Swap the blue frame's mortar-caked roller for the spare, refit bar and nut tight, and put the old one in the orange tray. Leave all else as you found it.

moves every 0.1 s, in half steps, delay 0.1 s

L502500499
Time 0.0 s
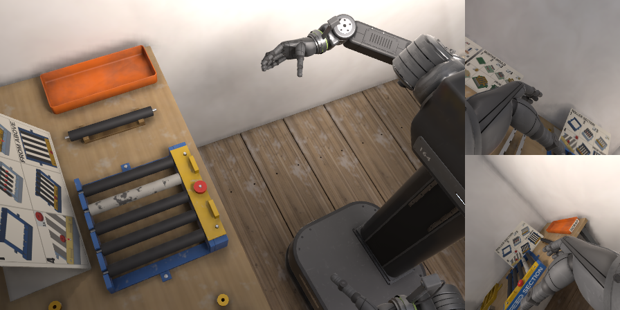C561 R547721436460512409411517542080t513490603i518589604m503589605r489590602l476588586e656721442 L550685284417519552554512583080t513510603i518411604m503411605r489410602l476412586e650735265

R502494499 L502494499
R502484499e500484500 L502484499e500484500
R503466500e500466500 L501466502e500466500
R503450500e500452500 L501450502e500452500
R503436500e501444504 L503436500e492444496
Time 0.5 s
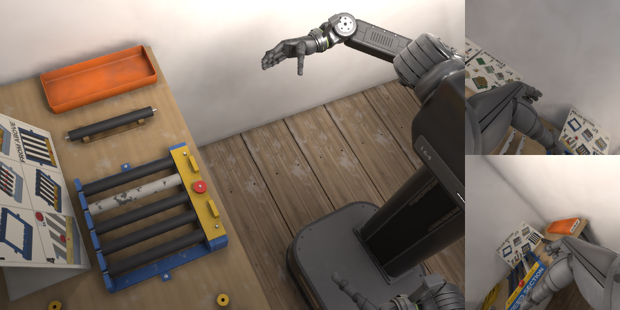C561 R547717436460513409411517542080t513490603i518589604m503589605r489590602l476588586e656717442 L550682284417519552554512583080t513510603i518411604m503411605r489410602l476412586e650730265

R500438500e501444504 L502436499e492444496
R500442500e500446503 L502442499e496446498
R500446500e500448500 L500446500e500448500
R502448499e499448498 L503448500e501448502
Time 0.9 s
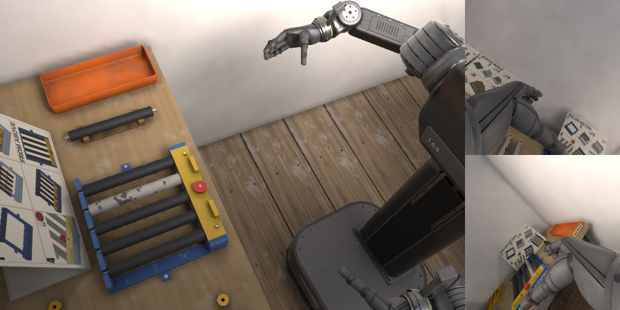C561 R547707436460513409411517542080t513490603i518589604m503589605r489590602l476588586e656707443 L550672284417519552554512583080t513510603i518411604m503411605r489410602l476412586e648721264

R502446499e500448500 L503446500e500448500
R503448500e500448500 L503450500e501450502
R503448500e500450500 L502450499e501450502
R501456502e499452496 L500456500e507452502
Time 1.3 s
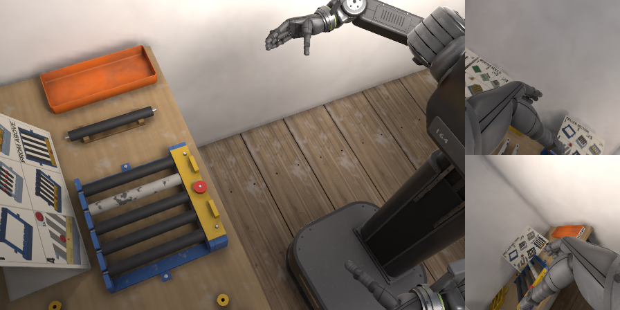C561 R547698436460513409411517542080t513490603i518589604m503589605r489590602l476588586e656698443 L550663284417519552554512583080t513510603i518411604m503411605r489410602l476412586e649712265

R500470500e498462494 L500470500e511460504
hold
hold
hold
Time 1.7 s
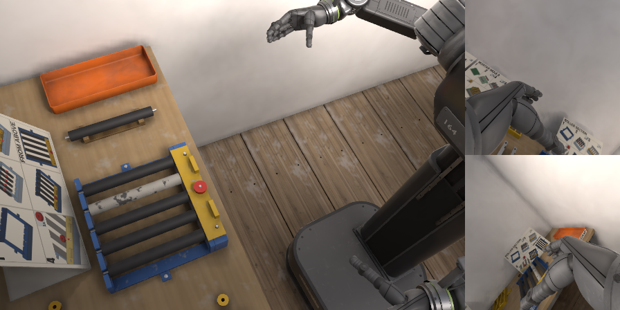C561 R547694436460512409411517542080t513490603i518589604m503589605r489590602l476588586e656694442 L550658284417519552554512583080t513510603i518411604m503411605r489410602l476412586e650707265

L502498499
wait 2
R502502496
R495516481507496502500
R482544450519488505500
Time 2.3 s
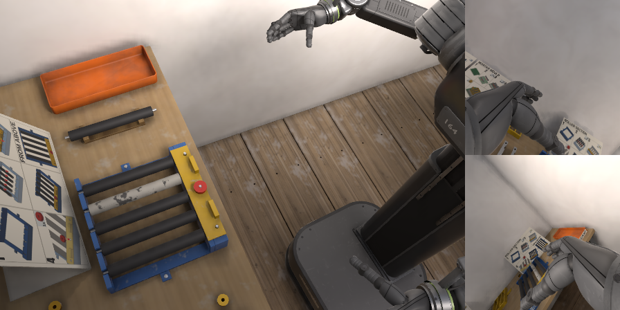C561 R547694436460513409411517542080t513490603i518589604m503589605r489590602l476588586e656694442 L550658284417519552554512583080t513510603i518411604m503411605r489410602l476412586e650707265

R468576410534476511500
R458600366549466519500
R457612326562454529500e444554481
R464610294572446542500e435554478
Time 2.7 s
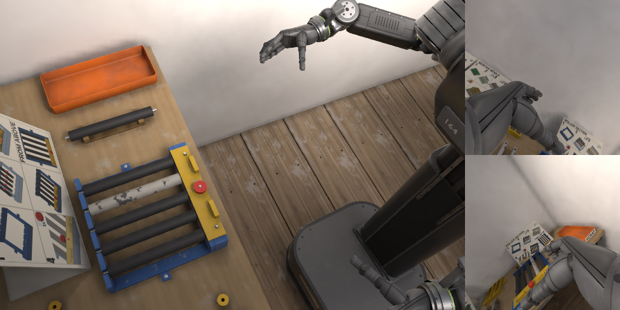C561 R542708420471528409405502531080t513490603i518589604m503589605r489590602l476588586e648702439 L550658284417519552554512583080t513510603i518411604m503411605r489410602l476412586e650707265

R478598276578438552500
R492578277578436561500
R506556294570438564500
R515536328558446561500
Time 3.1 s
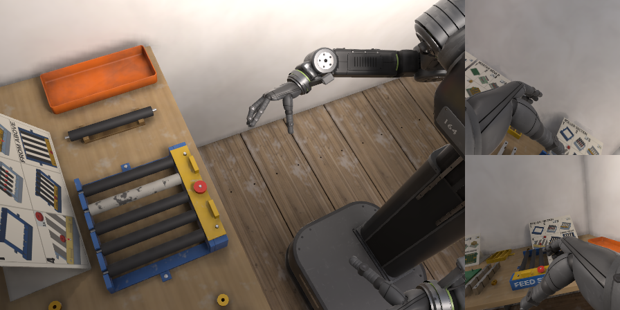C561 R539725383487560421406467490080t513490603i518589604m503590605r489590602l476588586e637710434 L550658284417519552554512583080t513510603i518411604m503411605r489410602l476412586e650707265

R516520371543458550500
R514508419528472534500
R508502460
hold
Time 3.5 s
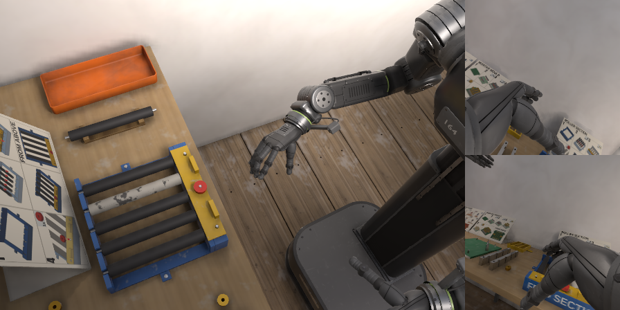C561 R541729363486574434423450460080t513490603i518589604m503590605r489590602l476588586e632713431 L550658284417519552554512583080t513510603i518411604m503411605r489410602l476412586e650707265

hold
hold
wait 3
R504498502
hold
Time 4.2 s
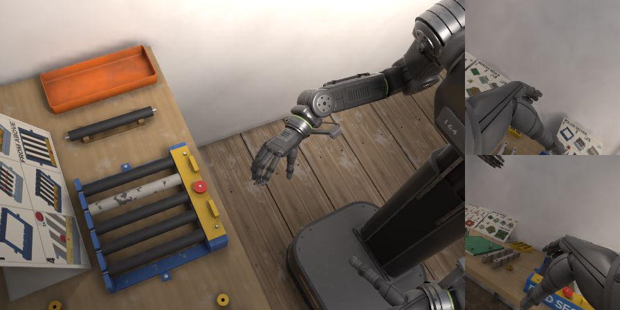C561 R541729362486574435425449459080t513490603i518589604m503590605r489590602l476588586e631713431 L550658284417519552554512583080t513510603i518411604m503411605r489410602l476412586e650707265

hold
R501498502
hold
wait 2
B501497500
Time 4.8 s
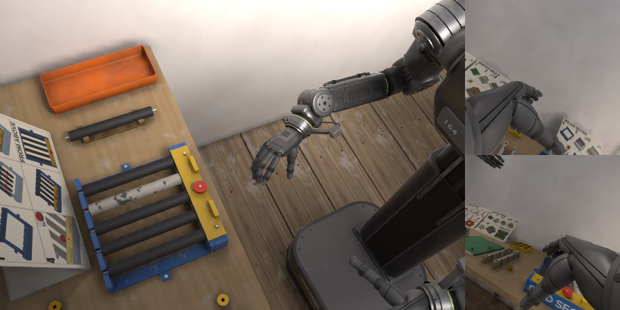C561 R541729362486574435425449459080t513490603i518589604m503590605r489590602l476588586e631713431 L550658284417519552554512583080t513510603i518411604m503411605r489410602l476412586e650707265

B504490499
B509479498
B514469496
B517459495
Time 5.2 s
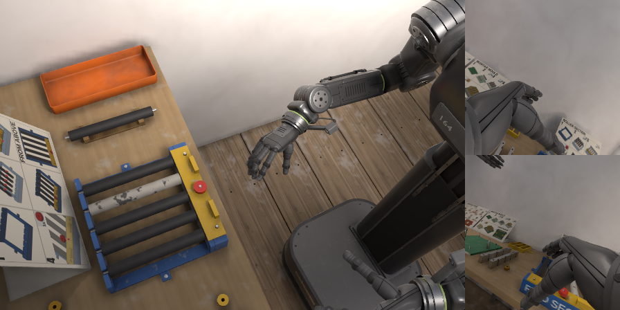C561 R535729368485574435425449459080t513490603i518589604m503590605r489590602l476588586e625713437 L544658289417519552555512583080t513510603i518411604m503411605r489410602l476412586e642707271

B520451495
B523445495
B525441494
B526439493
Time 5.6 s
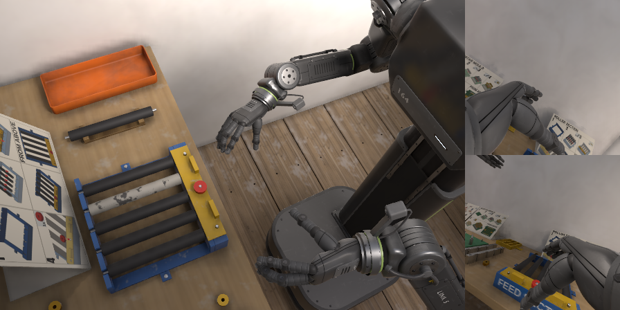C561 R516729386484574435424449460080t513490603i518589604m503590605r489590602l476588586e607713453 L523658308418519554556512582080t513510603i518411604m503411605r489410602l476412586e622707287

B527438493
B526439494
B524443494
B522448494
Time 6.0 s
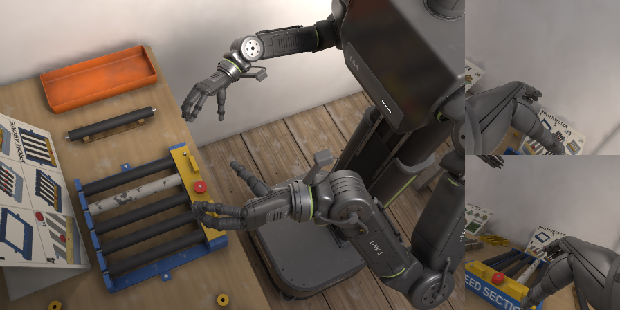C561 R494730407483574435423449462080t513490603i518589604m503590605r489590602l476588586e588713472 L499658328419519555558512581080t513510603i518411604m503411605r489410602l476412586e599707305

B520454495
R507496497501500502500 B516462496
R505498496 B512472497
B507483498
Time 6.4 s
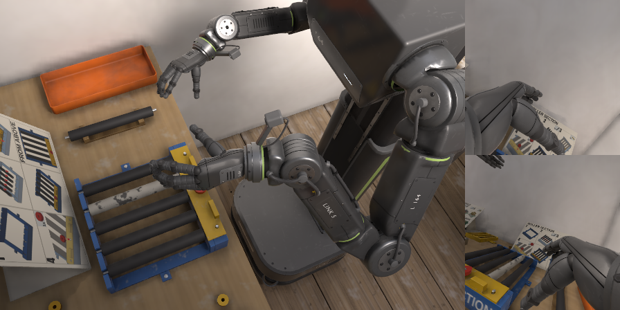C561 R481730421482574436422449463080t513490603i518589604m503590605r489590602l476588586e575713484 L485658342420520556559512580080t513510603i518411604m503411605r489410602l476412586e585707317

B503493500
hold
hold
hold
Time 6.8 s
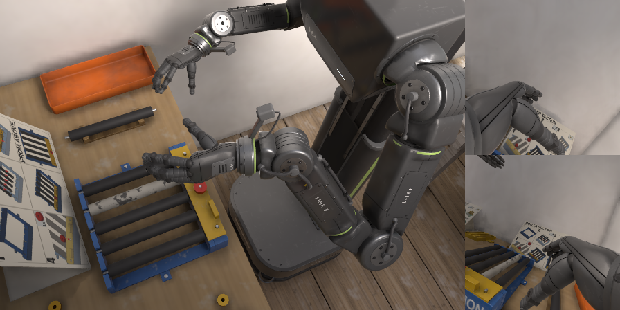C561 R480729421482574436423449463080t513490603i518589604m503590605r489590602l476588586e574713486 L485658342419519556559512580080t513510603i518411604m503411605r489410602l476412586e583707319

hold
hold
hold
hold
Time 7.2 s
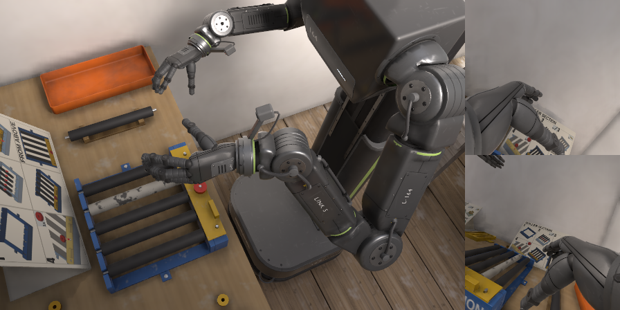C561 R480729422482574436423449463080t513490603i518589604m503590605r489590602l476588586e574713486 L484658343420519556559512580080t513510603i518411604m503411605r489410602l476412586e583707319

hold
hold
hold
hold
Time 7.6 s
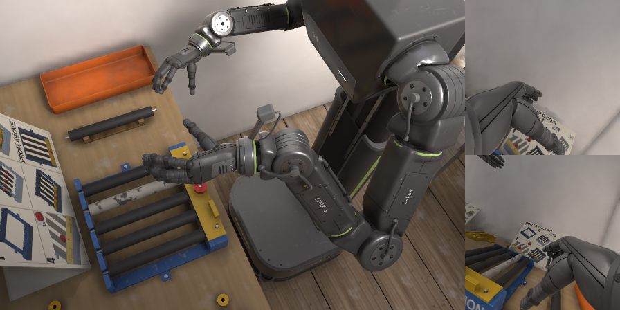C561 R480729421482574436423449463080t513490603i518589604m503590605r489590602l476588586e574713486 L484658343419519556559512580080t513510603i518411604m503411605r489410602l476412586e583707319

hold
hold
Ri501500500r500493501l500499501
Rm501500500r500468497l501483506
Ri502500500m502500500r501447475l505456499
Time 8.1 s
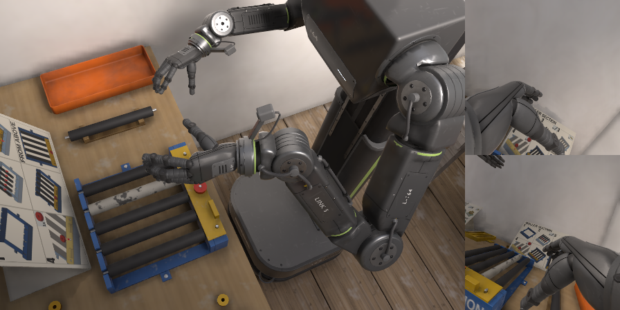C561 R480729421482574436423449463080t513490603i518589604m504589605r489578603l477583588e574713486 L484658343419519556559512580080t513510603i518411604m503411605r489410602l476412586e583707319

Rr502456458l506448476
Rr501478462l504466460
hold
Rl500500487
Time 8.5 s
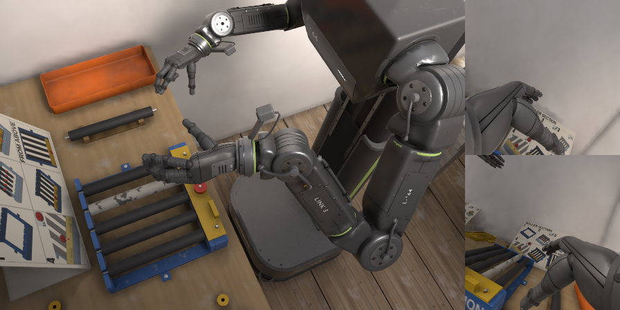C561 R480729421482574436423449463080t513489603i520589604m505589605r491533560l482532555e574713486 L484658343419519556559512580080t513510603i518411604m503411605r489410602l476412586e583707319

Rr501500498l500500496
Rr501500498l500501498 L501498502498500501500
Rr500500498l501500498 L499494506493500503500
Rr500501497l500500499 L493490513480502511500
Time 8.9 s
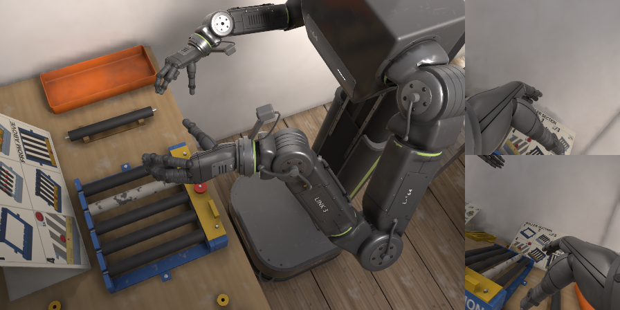C561 R480729421482574436423449463080t513489603i520589604m505589605r492533558l482533551e574713486 L484658343419519556559513580080t513510603i518411604m503411605r489410602l476412586e583707319

L485482525465502521500e489492493
Rr500500499 L477476539447504530500e484488487
L477472557428506541500e482484484
L479472579409510550500e478480482
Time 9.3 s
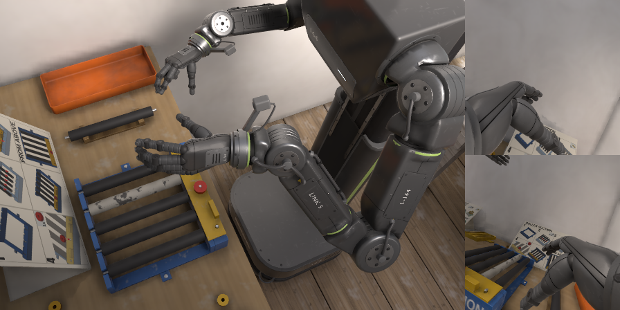C561 R480729421482574436423449463080t513489603i520589604m505589605r492534556l482533550e574713486 L480655348417522552556543571080t513510603i518411604m503411605r489410602l476412586e580705317

L486480607389514560500e475476479
L497496636371520569500e473472476
L514526664353526579500e470468473
L536570684339536587500e472464471
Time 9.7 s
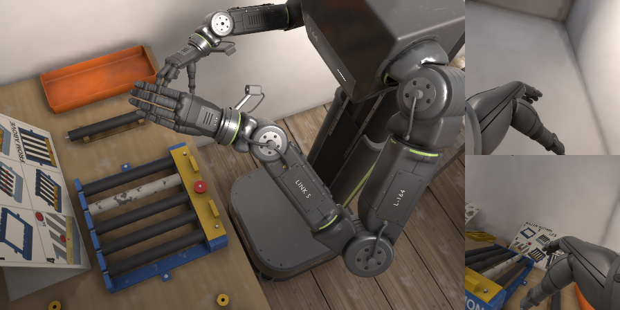C561 R480729421482574436423449463080t513489603i520589604m505589605r492534556l482533550e574713486 L478653369413525542533593515080t513510603i518411604m503410605r489410602l476412586e576701314

L561624693327548594500
L589688680318562599500e475454466
L616752646313578600500e475450463
L637808587311596597500e478448464
